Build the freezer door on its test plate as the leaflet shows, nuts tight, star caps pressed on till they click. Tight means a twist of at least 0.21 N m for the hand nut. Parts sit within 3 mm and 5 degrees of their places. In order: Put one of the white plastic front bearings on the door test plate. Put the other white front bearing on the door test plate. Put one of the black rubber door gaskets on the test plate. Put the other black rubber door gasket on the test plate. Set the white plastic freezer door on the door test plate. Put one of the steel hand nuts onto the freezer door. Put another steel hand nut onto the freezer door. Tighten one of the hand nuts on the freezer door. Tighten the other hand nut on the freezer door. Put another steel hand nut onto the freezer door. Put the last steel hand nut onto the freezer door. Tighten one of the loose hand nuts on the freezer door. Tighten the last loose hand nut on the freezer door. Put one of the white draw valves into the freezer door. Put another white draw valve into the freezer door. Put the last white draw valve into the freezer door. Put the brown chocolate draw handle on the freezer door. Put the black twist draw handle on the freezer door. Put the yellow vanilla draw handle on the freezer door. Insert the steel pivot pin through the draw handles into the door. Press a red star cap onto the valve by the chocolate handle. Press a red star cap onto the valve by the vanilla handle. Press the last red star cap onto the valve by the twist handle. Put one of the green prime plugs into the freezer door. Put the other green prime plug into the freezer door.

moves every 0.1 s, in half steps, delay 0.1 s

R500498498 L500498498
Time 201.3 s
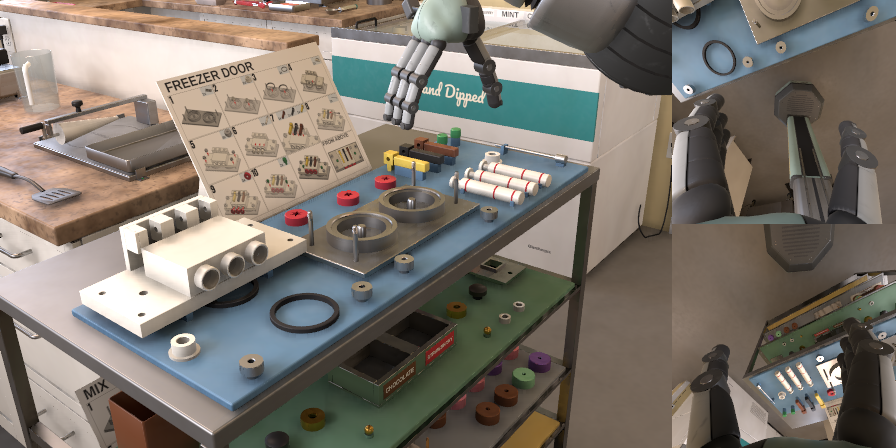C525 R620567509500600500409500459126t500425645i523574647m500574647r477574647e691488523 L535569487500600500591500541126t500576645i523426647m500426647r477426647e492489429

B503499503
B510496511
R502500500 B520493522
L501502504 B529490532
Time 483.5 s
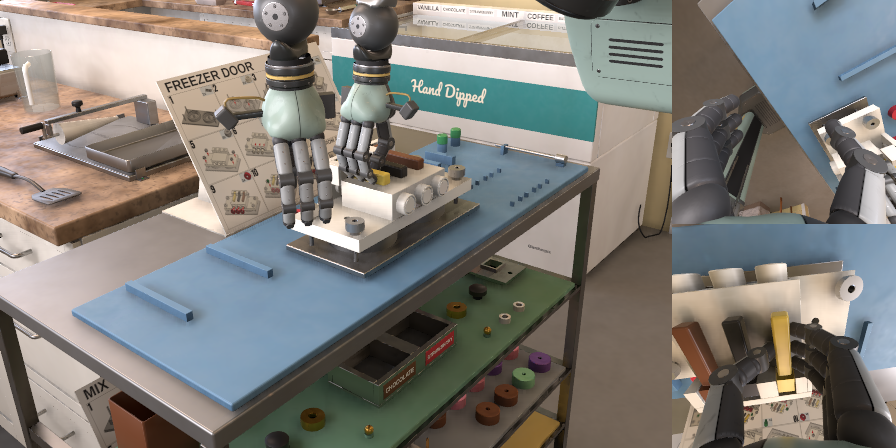C525 R510609536493600494432491427013t500483645i523513646m500513646r477513646e572508577 L484593472500600501477499597098t500559645i523442647m500443647r477442647e477495404

Rt500501500i500500499m500501500r500500499
Rt500499500i500501500r500501500
Rt500498500i500503500m500503500r500503500
Rt500498499m500503500
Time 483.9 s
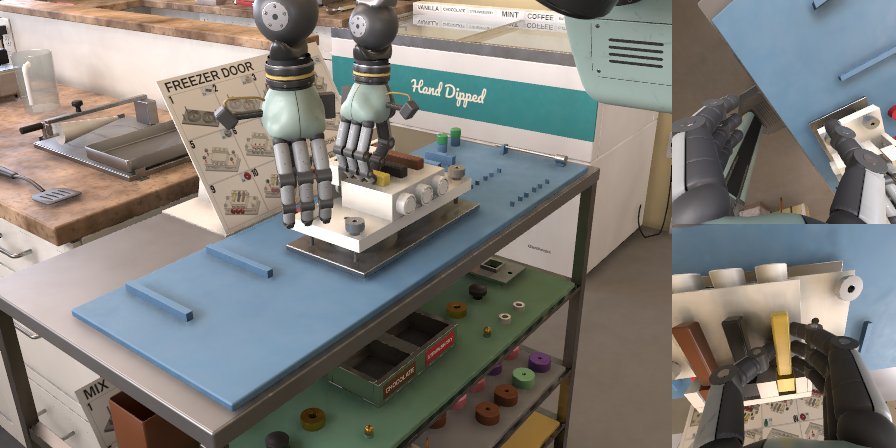C525 R510609536493600494432491427014t500483645i523514646m500515646r477514646e572508577 L484593472500600501477499597098t500559645i523442647m500443647r477442647e477495404

Rt500496499i500504500m500504500r500504500
hold
Rt500498500r500503500
Ri500502500m500502500
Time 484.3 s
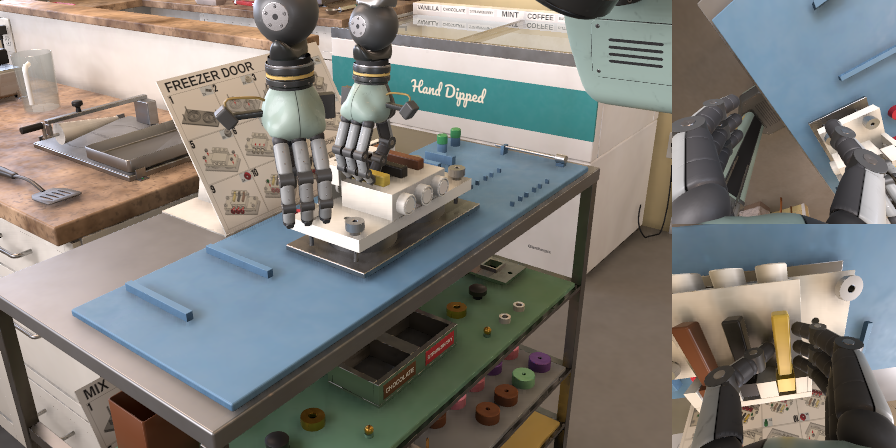C525 R510609536493600494432491427021t500480644i523518646m500518646r477518646e572508577 L484593472500600501477499597098t500559645i523442647m500443647r477442647e477495404

R502494500t500499501r500502500
R502478500
R502464498
R504464499i500501500e501476496
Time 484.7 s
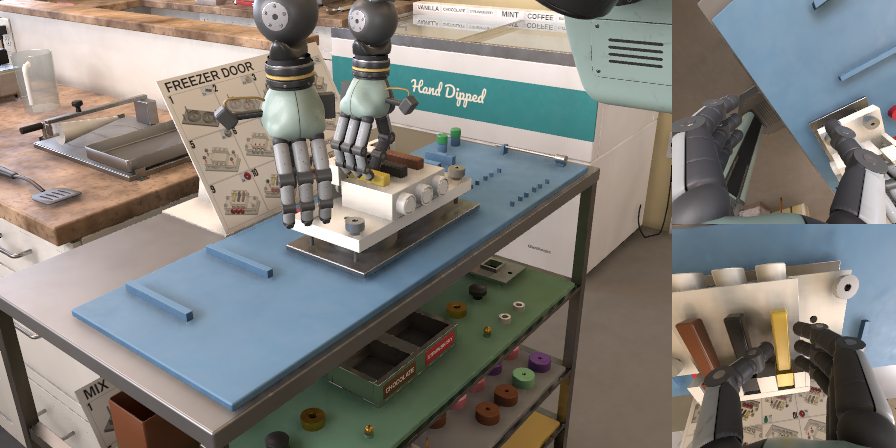C525 R509605536493600494432491427023t500479645i523519646m500520646r477520646e573505577 L484593472500600501477499597098t500559645i523442647m500443647r477442647e477495404

R504470499e501478496
R504480499
R504486501
hold
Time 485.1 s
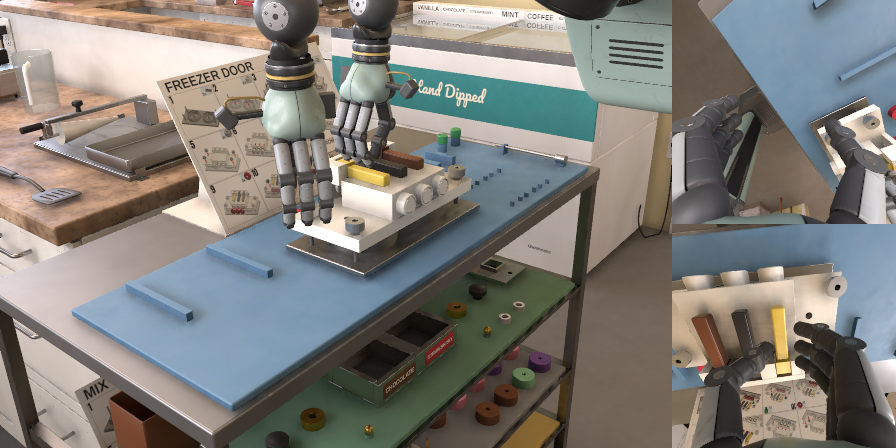C525 R510600536493600494432491427024t500478645i523520646m500520646r477520646e573502577 L484593472500600501477499597098t500559645i523442647m500443647r477442647e477495404

hold
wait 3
R502498498
hold
hold
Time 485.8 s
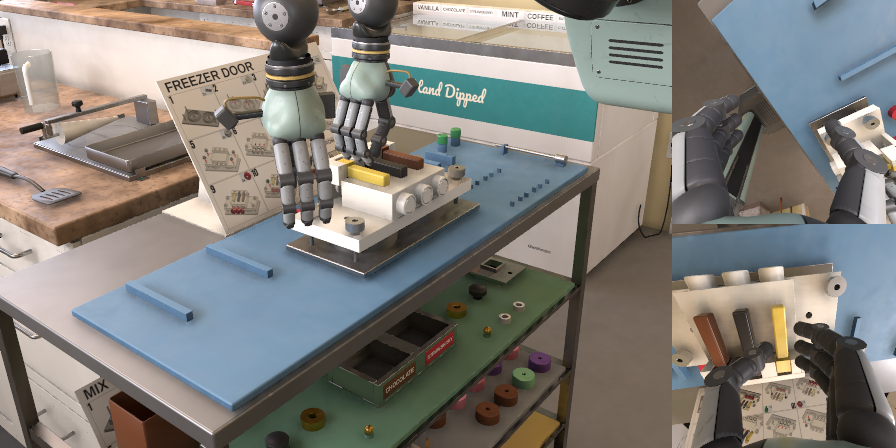C525 R510600536493600494432491427024t500478645i523520646m500520646r477520646e573502576 L484593472500600501477499597098t500559645i523442647m500443647r477442647e477495404

hold
Rt500495502i500507502m500505502r500507502
Rt500484505i500529505m500519505r500525506
Rt500463505i500555499m500536504r500552500
Rt500456500i500563488m500541499r500569484
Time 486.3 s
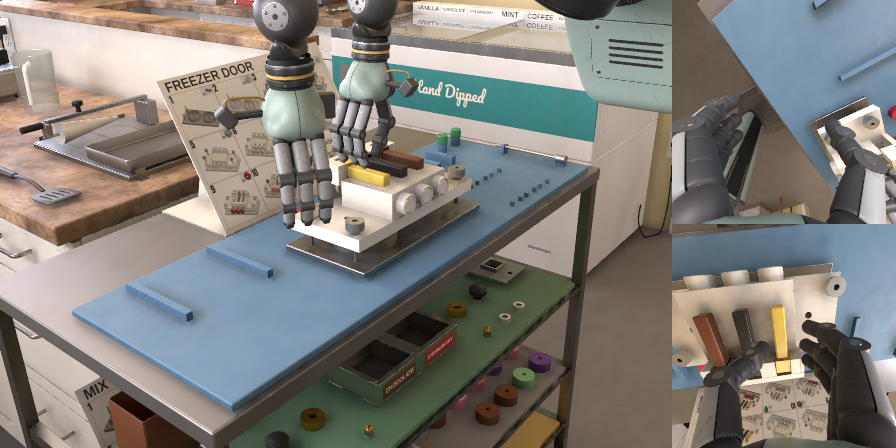C525 R510600536493600494432491427044t500470648i523538651m500531650r477536651e573502576 L484593472500600501477499597098t500559645i523442647m500443647r477442647e477495404

Rt500460495i500548483m500536495r500554479
Rt500476494i500525487r500526487
Rt500487496i500513491r500513491
Ri500510492r500508494
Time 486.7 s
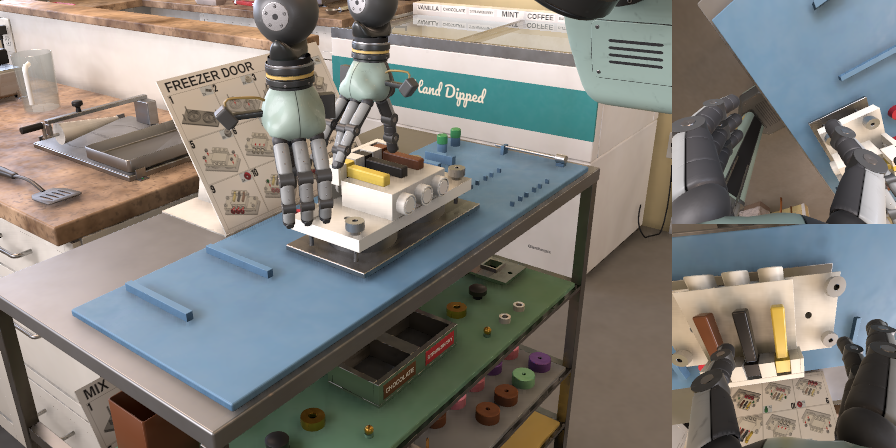C525 R510600536493600494432491427126t500428646i523595635m500573647r477597634e573502576 L484593472500600501477499597098t500559645i523442647m500443647r477442647e477495404

Rt500498499m500500499
R514494509t500503499m500496500
R530486521t500507500m500492500
R552492543500500498500t500509499m500490500
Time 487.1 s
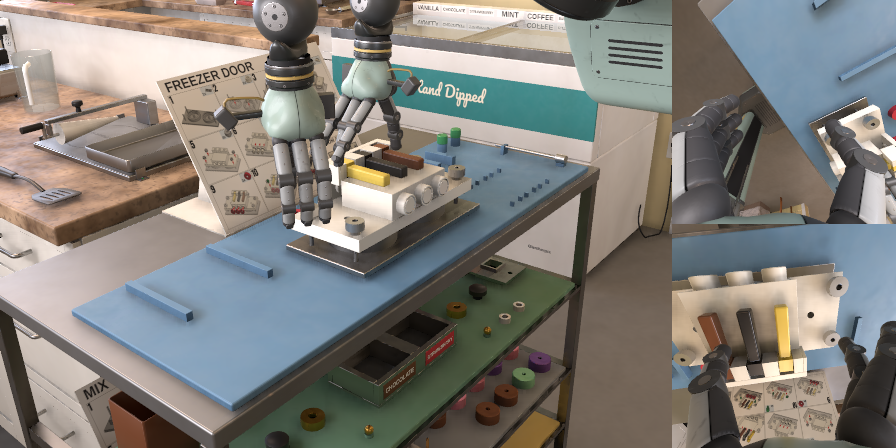C525 R512599538493600494432491427122t500429645i523602630m500569647r477602629e576501579 L484593472500600501477499597098t500559645i523442647m500443647r477442647e477495404

R575508566t500510500m500490500
R589518578502500498500t500509500m500490500e577500560
R595520579t500507500m500490500e582498555
R595518577502498498500t500506500m500489500e585504550
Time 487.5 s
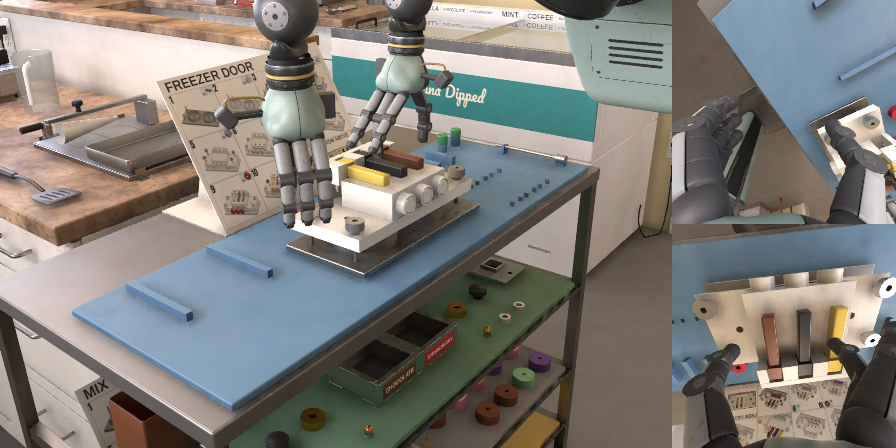C525 R530602554494600495432493427098t500440645i523602629m500556647r477602629e592501592 L485593472500600501477499597098t500559645i523442647m500443647r477442647e477495404

R595518577t500506500m500489500e590506545
R593518578501500496500t500507499m500489496e592506539
R593516580t500508499m500489491e597510534
R596516581502500498500t500508500m500489488e601508527
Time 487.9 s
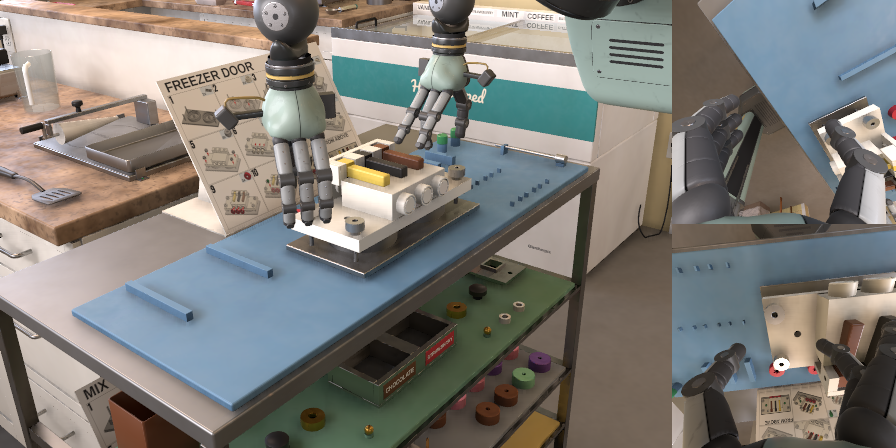C525 R550606571496600496433494426076t500447645i523602629m500541643r477602629e614502601 L484593472500600501477499597098t500559645i523442647m500443647r477442647e477495404

R599516580t500509498m500490488e602508519
R597516577503500497500t500509495m500490492e598508512
R597518579t500509491m500490496
R593520580502498498500t500509489m500490499e600532500
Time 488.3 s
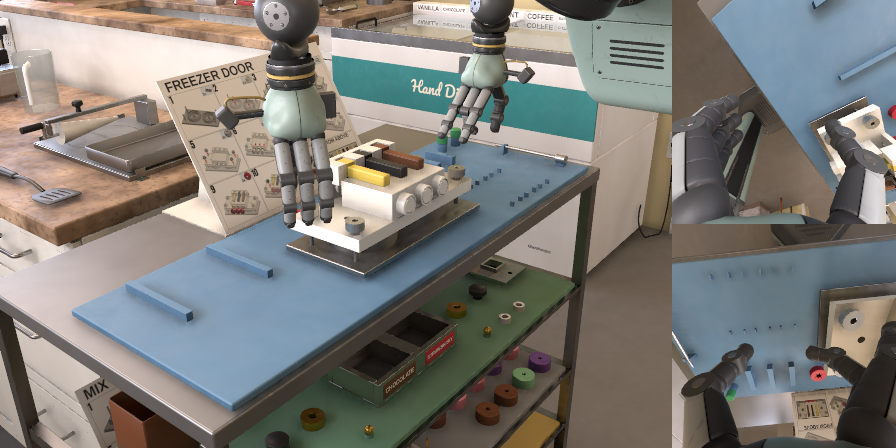C525 R572610589497600498433496426052t500458641i523602629m500528631r477602629e638504604 L485593472500600501477499597098t500559645i523442647m500443647r477442647e477496404

R590520582502498498500t500509488m500490500e595534495
R590520582503500497500t500510492m500495500e584524490
R593518580t500508496m500495500e573514486
R593520578503500497500t500507499e573522484
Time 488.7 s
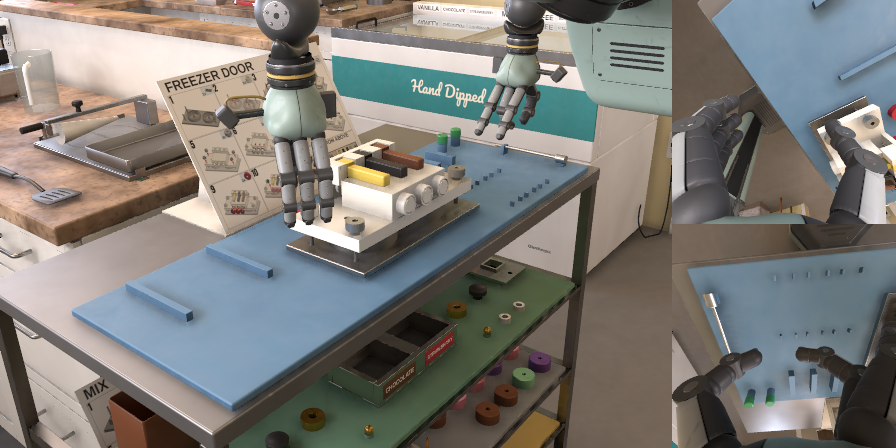C525 R592615607498600499433498426032t500470629i523602629m500519631r477602629e659510601 L485593473500600501477499597098t500559645i523442647m500443647r477442647e477495404

R590522574t500506500e566528482
R573536558502500498500t500507501
R547550537
R525550518502500498500t500505500
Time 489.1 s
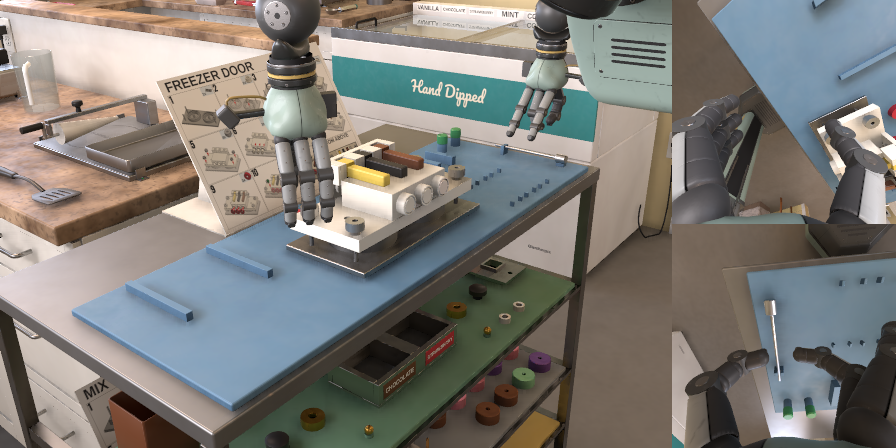C525 R608623620499600499433499425023t500477629i523602629m500517631r477602629e669516598 L485593473500600501477499597098t500559645i523442647m500443647r477442647e477495404

R507540506t500504500e489518504 Le499498504
R500526498t500500499m500498499
R501516496t500500499m500500499
R501506496
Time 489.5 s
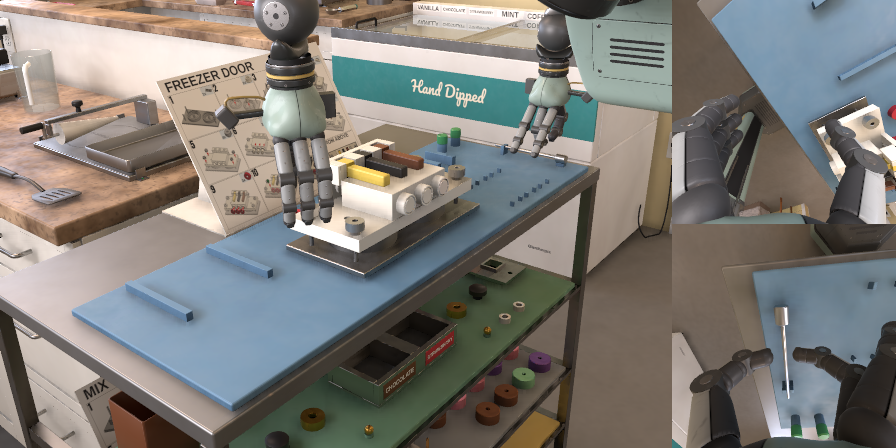C525 R609630621500600500433500425020t500479629i523602629m500516630r477602629e667518599 L485593473500600501477499597098t500559645i523442647m500443647r477442647e477495404

Rt500503499i500499501m500497499r500499500
Rt500505498i500494505m500493497r500496503
Rt500505498m500492497r500494505
Rt500501501i500502498m500503502r500502498
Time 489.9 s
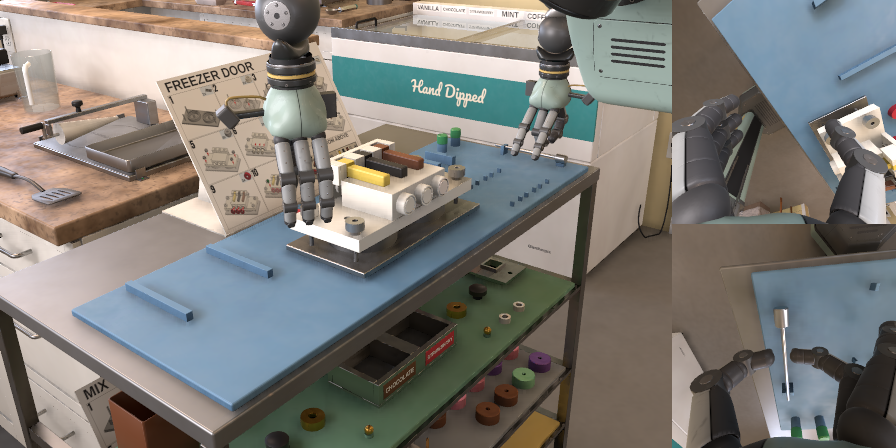C525 R609630621500600500433500425011t500482627i523598633m500511628r477599632e667518599 L485593473500600501477499597098t500559645i523442647m500443647r477442647e477495404

Rm500506503
hold
R498498498
Rt500499500
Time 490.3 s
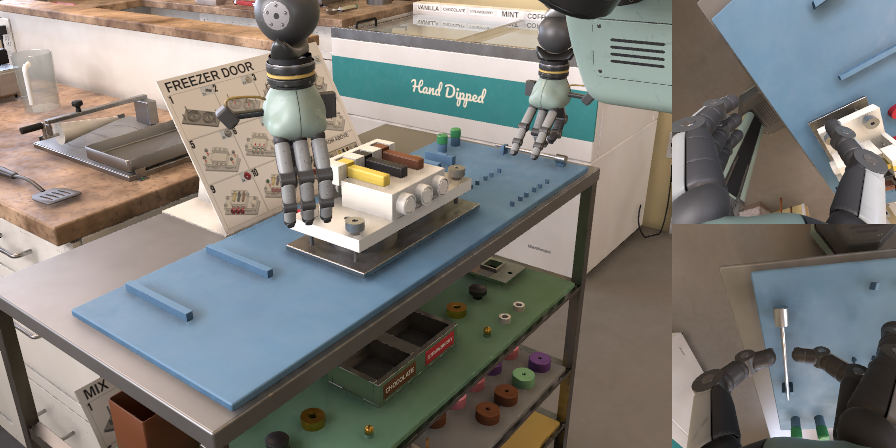C525 R609630621500600500433500425016t500482629i523602629m500516631r477602629e667518599 L485593473500600501477499597098t500559645i523442647m500443647r477442647e477495404

hold
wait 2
R500514498
R498528498500502500500
R498530498
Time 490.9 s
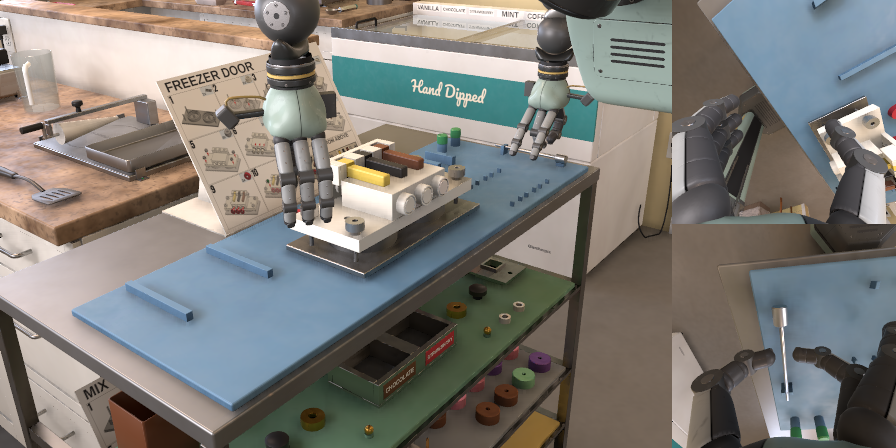C525 R608633621500600500433500426018t500482629i523602629m500517631r477602629e665520599 L485593472500600501477499597098t500559645i523442647m500443647r477442647e477495404

R501524496500502500500
R503518497
R500510498
R500504498
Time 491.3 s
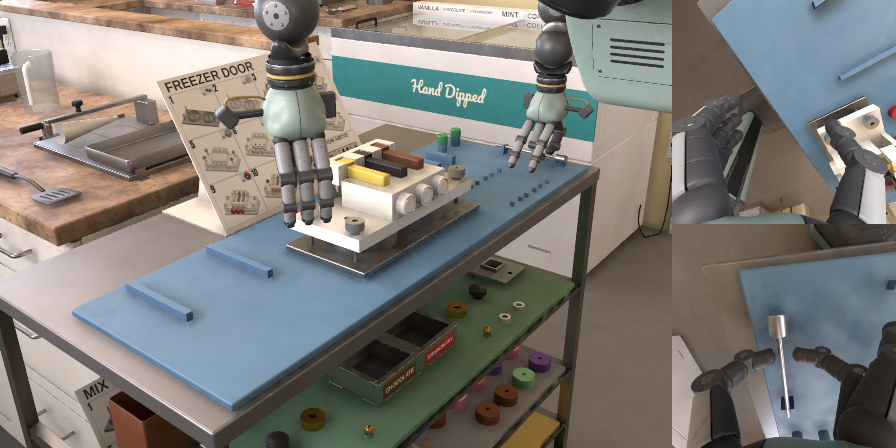C525 R608638621500600500432500426018t500482629i523602629m500517631r477602629e663521600 L485593473500600501477499597098t500559645i523442647m500443647r477442647e477495404

hold
hold
Rt500502500m500498500
Rt500505500m500495500
Rt500505500
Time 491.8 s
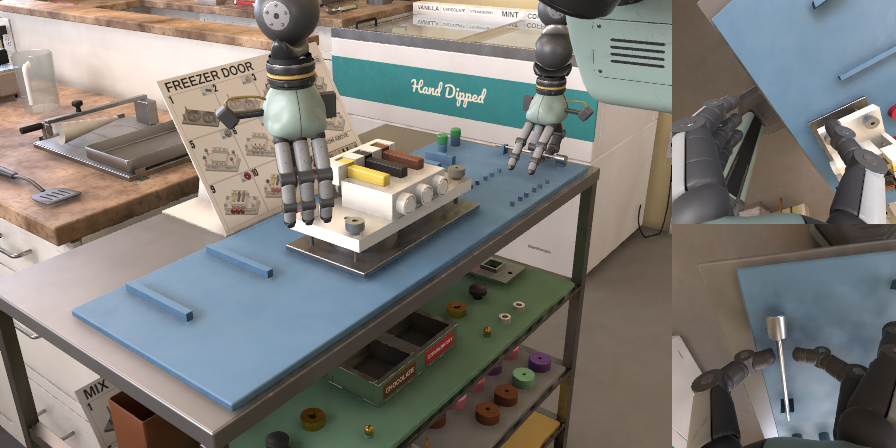C525 R608639621500600500432500426014t500483629i523602629m500515631r477602629e663521600 L485593473500600501477499597098t500559645i523442647m500443647r477442647e477495404

Rt500504500m500495500
Rt500503500m500495500
Rt500503500m500495500
Rt500504500m500495500
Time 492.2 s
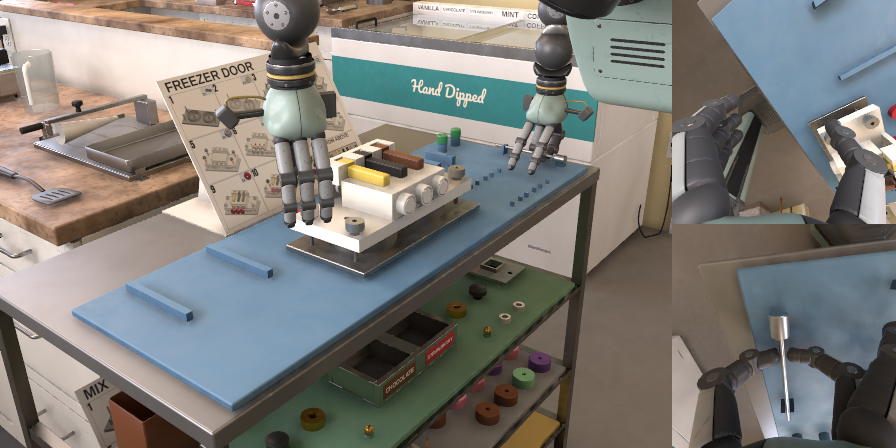C525 R608639621500600500432500426005t500487629i523602629m500509631r477602629e663521600 L485593473500600501477499597098t500559645i523442647m500443647r477442647e477495404

Rt500499500m500499500
Rt500501499i500499501m500497498r500499501
Rt500502497i500496504m500494495r500497503
Rt500504497i500494505m500492495r500494505
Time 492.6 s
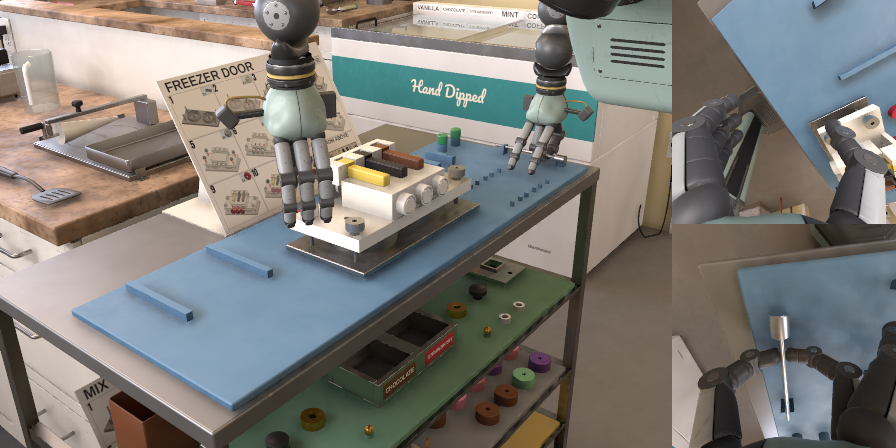C525 R608639621500600500432500426003t500487629i523602630m500508630r477601630e663521600 L485593473500600501477499597098t500559645i523442647m500443647r477442647e477495404

Ri500494505m500493496r500494505
Rt500505498i500494505r500494505
Ri500494505r500494505
Ri500493505r500493505
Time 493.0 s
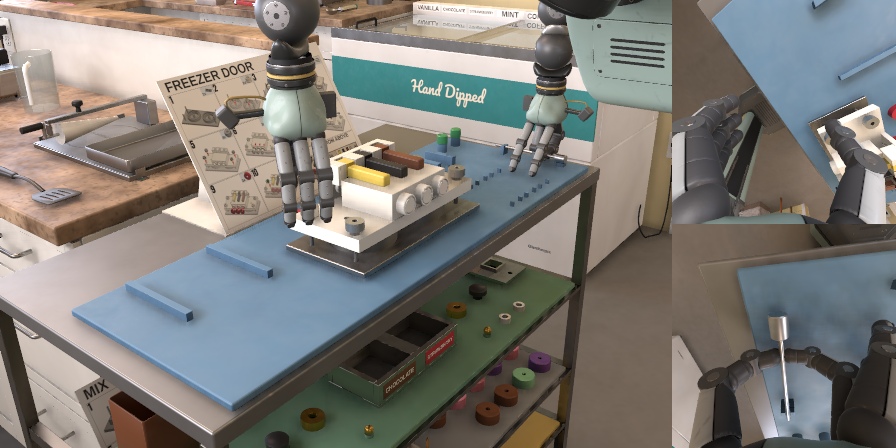C525 R608639621500600500432500426001t500488628i523595636m500507630r477594636e663521600 L485593473500600501477499597098t500559645i523442647m500443647r477442647e477495404

Ri500494504m500493497r500493504
Rr500493504
R500494498i500495503r500493504
R502482498i500495503r500493504
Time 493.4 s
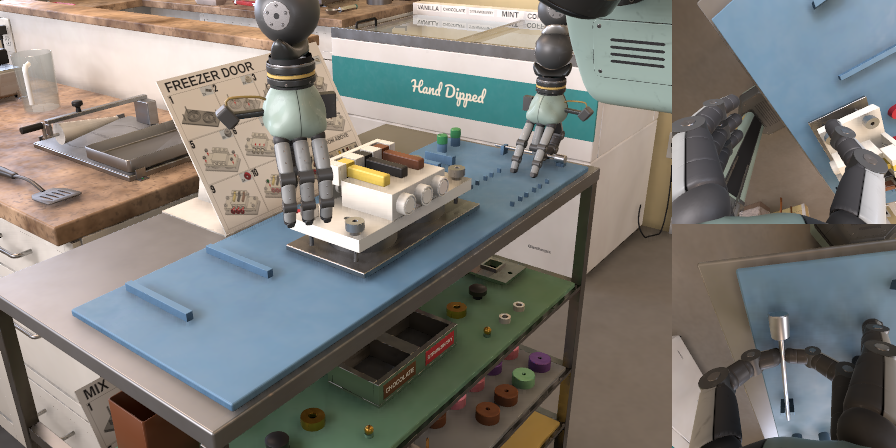C525 R608638621500600500432500426001t500488629i523589639m500507630r477588640e663521600 L485593473500600501477499597098t500559645i523442647m500443647r477442647e477495404

R500468498500498500500i500495503r500493504
R485464493500488500500r500494503
R467464484500476500500
R441468472500460500500
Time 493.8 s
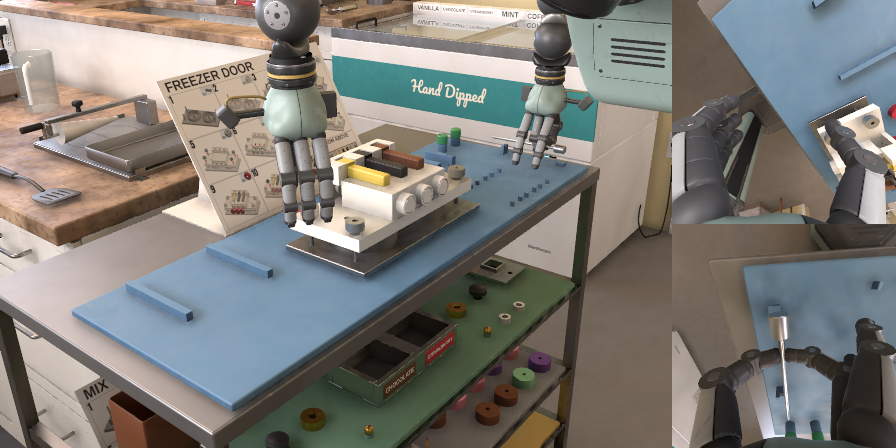C525 R606632620500600500437500422001t500488629i523584643m500507630r477580644e665520600 L485593473500600501477499597098t500559645i523442647m500443647r477442647e477495404

R418468463500446500500e434482520
R411470459500440498500
R413472460500438498500
R413472458500436500500
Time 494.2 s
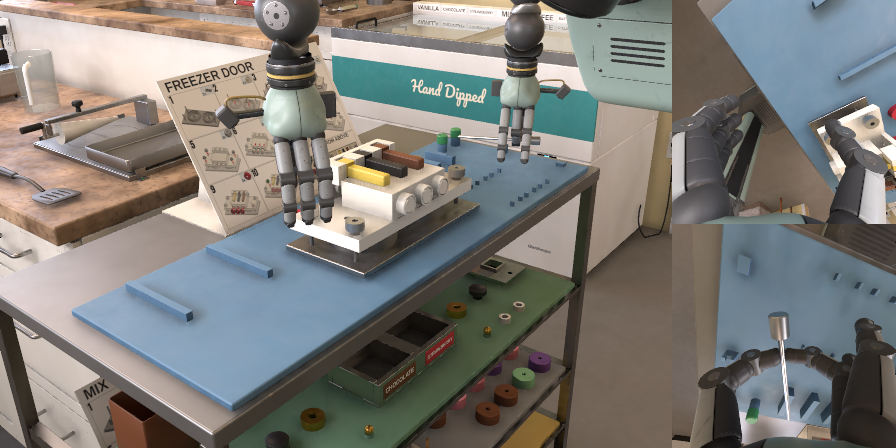C525 R586625612501600500480500402001t500488629i523584643m500507630r477579645e648516604 L485593473500600501477499597098t500559645i523442647m500443647r477442647e477495404

R415470458500438502500
R415470458500438502500
R415472458500438500500e412476499
R415472458500438500500
